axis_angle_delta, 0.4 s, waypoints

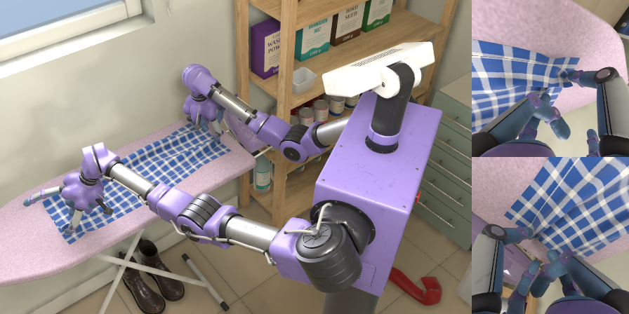R 687 -361 46, 4 -18 -98, 92 -39 10, 43, tips 0 -60 179, -26 0 113, 0 3 174, -47 0 179. L 879 176 34, 42 25 -87, -56 83 -3, 52, tips 0 59 179, -25 0 114, 0 -12 179, -139 0 161. Camera -71 834 1255, 34 -64 -69, -89 -45 -2

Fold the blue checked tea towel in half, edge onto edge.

right position: 0.5 -0.2 -1.6; rotation: -0.09 -0.97 0.21 0.3; thumb: 0.0 0.0 0.0; index: 0.0 0.0 0.0; middle: 0.0 0.0 0.0; ring: 0.0 0.0 0.0
left position: 0.3 -1.0 -0.2; rotation: -0.88 -0.23 -0.42 7.3; gripper: 5.2; thumb: 0.0 0.0 0.0; index: 0.0 0.0 0.0; middle: 0.0 0.0 0.0; ring: 0.0 0.0 0.0
